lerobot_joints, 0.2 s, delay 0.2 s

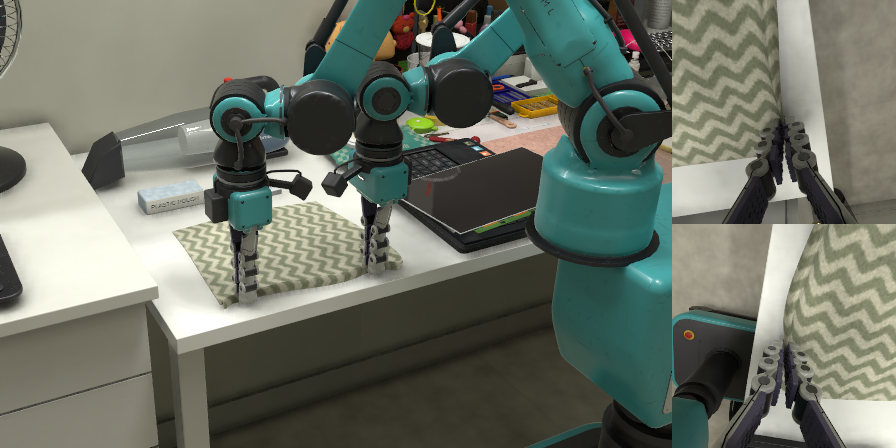R joints -70 50 135 0 90 -20, 236 389 19, 1 0 -100, 100 0 1, 3. L joints 62 36 152 0 90 -152, 247 584 19, 0 0 -100, -100 0 0, 2. Torso joints 82. Camera -734 978 672, 78 -42 -47, -47 -88 2
{"right_j1.pos": -70.3, "right_j2.pos": 49.7, "right_j3.pos": 135.1, "right_j4.pos": -0.4, "right_j5.pos": 89.7, "right_j6.pos": -19.8, "right_grip.pos": 2, "left_j1.pos": 62.0, "left_j2.pos": 35.7, "left_j3.pos": 152.4, "left_j4.pos": 0.2, "left_j5.pos": 89.8, "left_j6.pos": -151.9, "left_grip.pos": 2, "t1.pos": 81.9}

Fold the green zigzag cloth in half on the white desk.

{"right_j1.pos": -69.7, "right_j2.pos": 50.3, "right_j3.pos": 135.3, "right_j4.pos": 0.1, "right_j5.pos": 89.7, "right_j6.pos": -20.3, "right_grip.pos": 0, "left_j1.pos": 61.5, "left_j2.pos": 36.5, "left_j3.pos": 152.3, "left_j4.pos": 0.1, "left_j5.pos": 90.2, "left_j6.pos": -151.4, "left_grip.pos": 0, "t1.pos": 81.6}
